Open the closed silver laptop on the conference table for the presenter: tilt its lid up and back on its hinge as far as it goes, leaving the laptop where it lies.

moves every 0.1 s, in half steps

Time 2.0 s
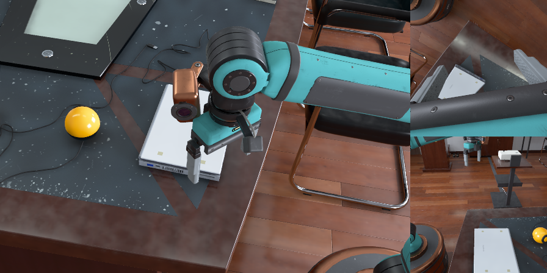C547 R520669393500600500421500439110

R504498499500500500493
R508504509501498504500
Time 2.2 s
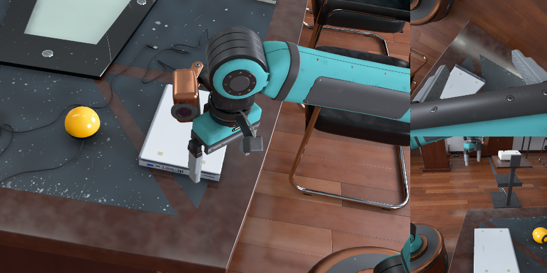C547 R520669394500600500421500438103

R513514524503494507488
R521528547507490513500
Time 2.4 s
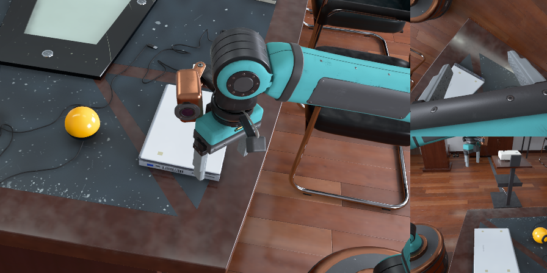C547 R521671396498600501423499437092

R529538564511486516485
R536548579512482520500
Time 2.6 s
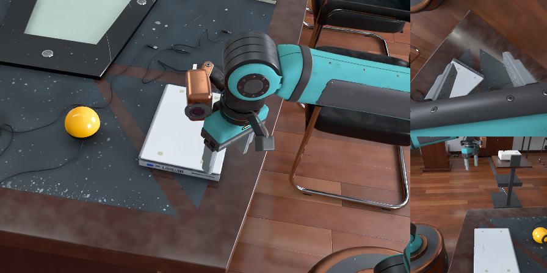C547 R523675402492600504426497433077

R539552586514478522485
R542558592515478524500
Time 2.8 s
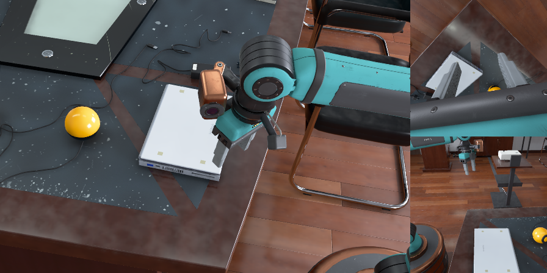C547 R526680410485599508431495428062

R540560592515478524486
R540562592515478526500
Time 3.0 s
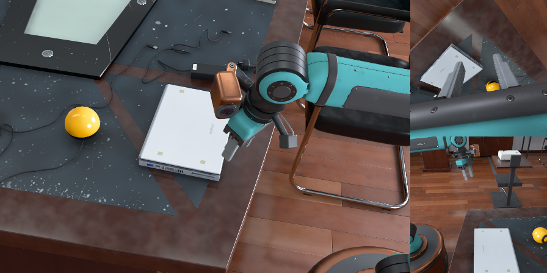C547 R530686419477597510436493423048

R540566592515478526485
R543566594515478524500
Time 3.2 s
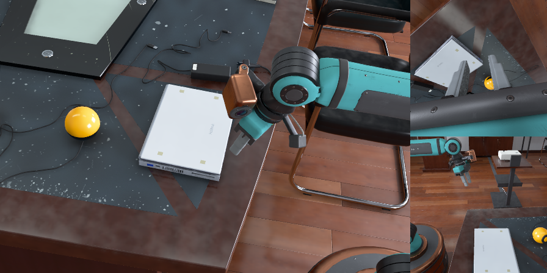C547 R533693427469594513442492419033

R543564594515480524485
R541564596514480522500
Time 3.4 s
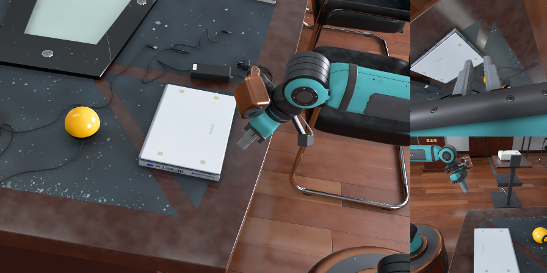C547 R536697434464592514447492416018

R540564592514480522489
R540564592514482522500
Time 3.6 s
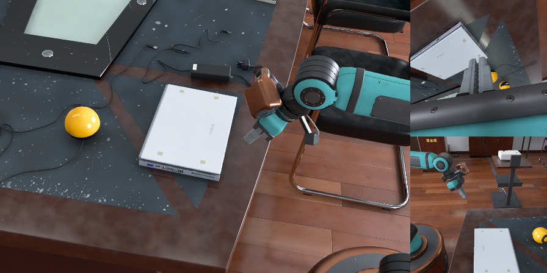C547 R540705444455588515455492411004

R538566590514482522495
R536566591514482520500
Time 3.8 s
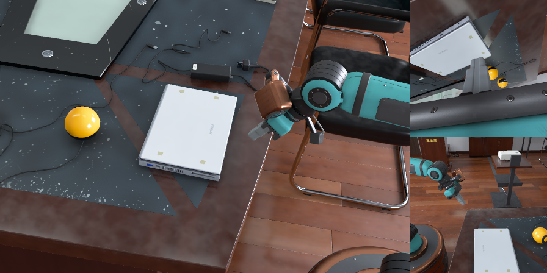C547 R544711452448584516461493408000

R532570590514482520500
R532570590514484518500
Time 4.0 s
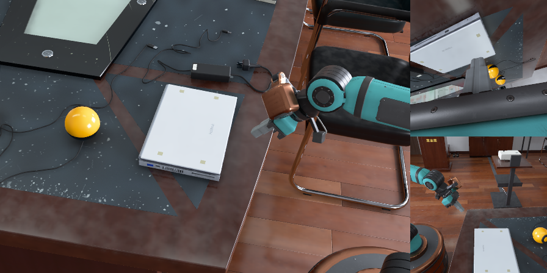C547 R547717461442580515467494406000

R530572590512486518500
R528574590511486516500
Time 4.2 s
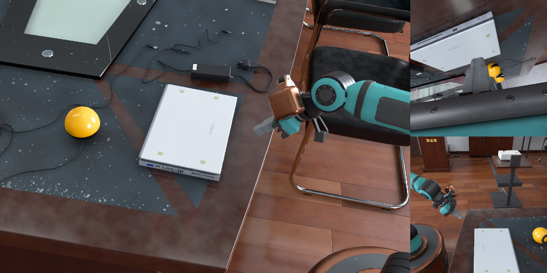C547 R549724469437576515471495404000

R527578588511486516500
R523580585511488514500
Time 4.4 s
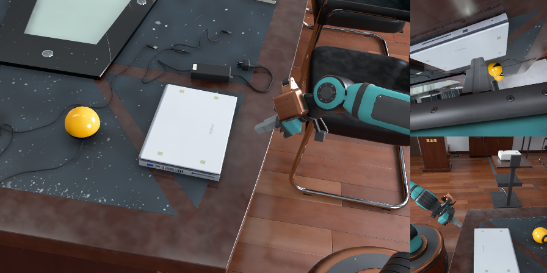C547 R552731477433572514476497403000

R516582584509490513500
R507578576508492511500
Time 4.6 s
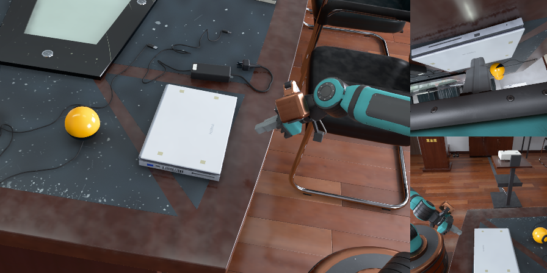C547 R553739484429569514479498402000

R496574566506494509500
R490562545505496505500
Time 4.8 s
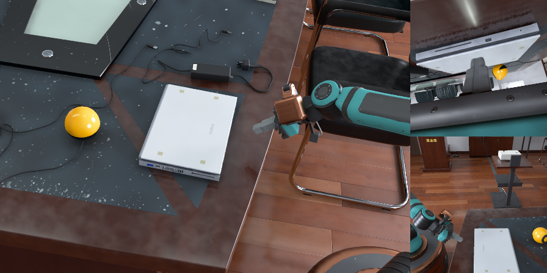C547 R552746490427567513481500402000

R485552529
R485536517502498502500
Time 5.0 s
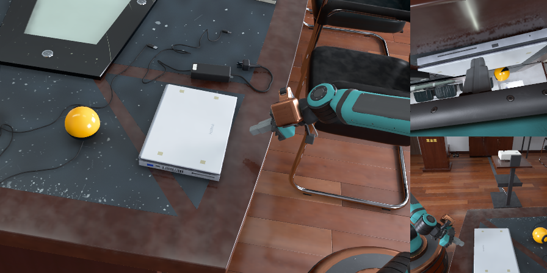C547 R551750493427567514482500402000

R487524509
R493512503
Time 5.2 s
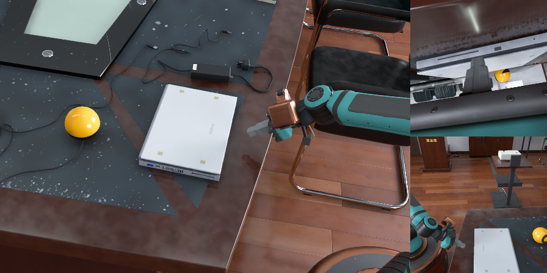C547 R550753494426566513483500402000

hold
hold
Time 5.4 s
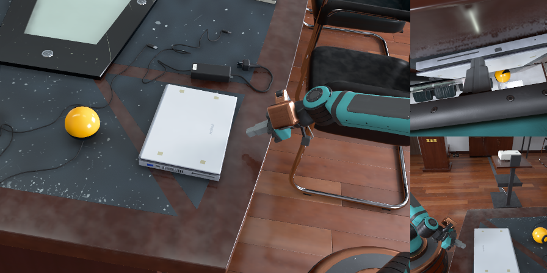C547 R549753494426566513483500402000

hold
hold
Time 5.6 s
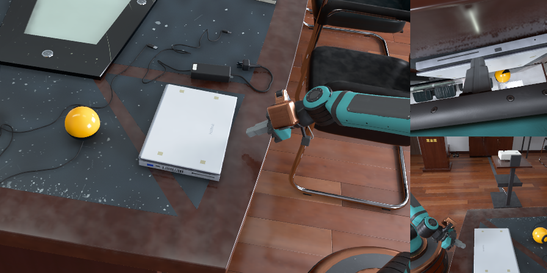C547 R549753494426566513483501402000

hold
R500496498
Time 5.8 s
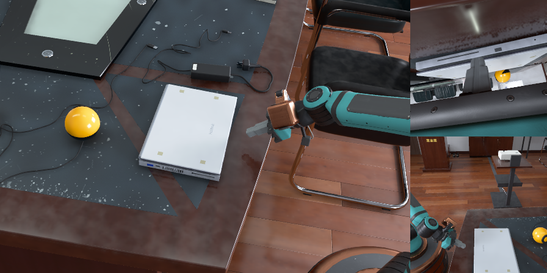C547 R549753494426566513483501402000

hold
R502496498
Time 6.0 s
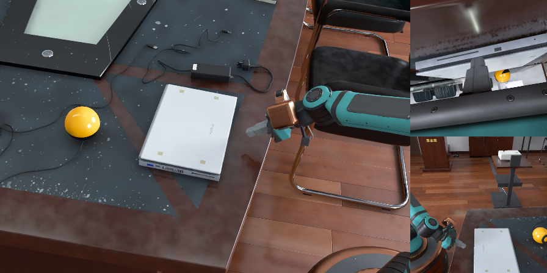C547 R549753494426566513483501402000

hold
hold
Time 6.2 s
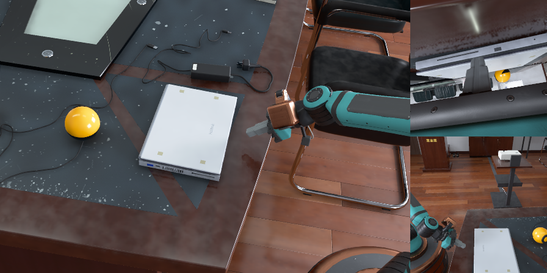C547 R549753494426566513483501402000

hold
R494506501
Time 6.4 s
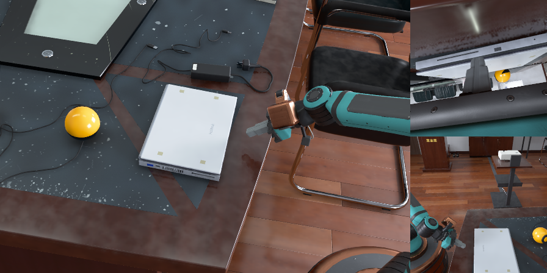C547 R549753494426566513483501402000

R486514503
R475528507
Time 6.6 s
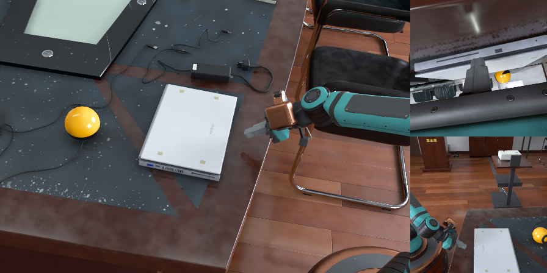C547 R548754494426566513483501402000

R465536509
R465534507
